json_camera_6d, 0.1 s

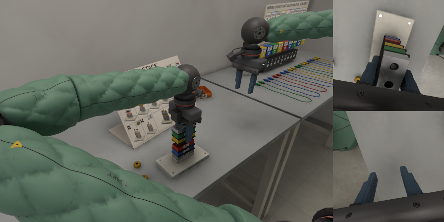R 300 -90 816, 2 86 51, -61 -39 69, 46. L 60 85 731, 2 86 51, 61 39 -69, 38. Camera 561, -2 -86 -51
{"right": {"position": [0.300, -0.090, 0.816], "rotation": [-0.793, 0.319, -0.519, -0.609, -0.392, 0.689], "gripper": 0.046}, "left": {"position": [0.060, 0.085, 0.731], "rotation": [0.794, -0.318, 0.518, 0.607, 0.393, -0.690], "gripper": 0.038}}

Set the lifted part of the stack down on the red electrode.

{"right": {"position": [0.300, -0.089, 0.816], "rotation": [-0.793, 0.319, -0.520, -0.609, -0.392, 0.689], "gripper": 0.046}, "left": {"position": [0.060, 0.096, 0.736], "rotation": [0.794, -0.319, 0.518, 0.608, 0.393, -0.690], "gripper": 0.028}}
